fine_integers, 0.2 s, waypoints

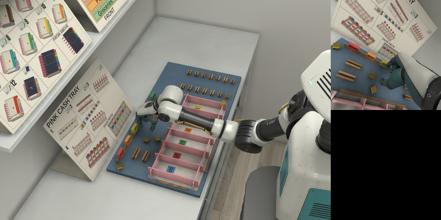R 550 -415 92, 2 -1 -100, 97 -24 2, 17, tips 15 24 125, 15 70 126, 7 43 74, -10 40 66, -21 39 60. Base. Camera 211 636 1261, 17 -69 -70, -98 -22 -2
55034,-41514,9190,24608,19167,172,1699,1515,2448,12469,1494,6954,12555,668,4339,7380,-1011,4009,6593,-2141,3922,5984,0,0,0

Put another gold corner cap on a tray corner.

55029,-41470,9206,24608,19167,177,1722,1438,2457,12471,1487,7043,12584,656,4276,7330,-1019,3980,6615,-2099,3926,5953,758,1038,-118
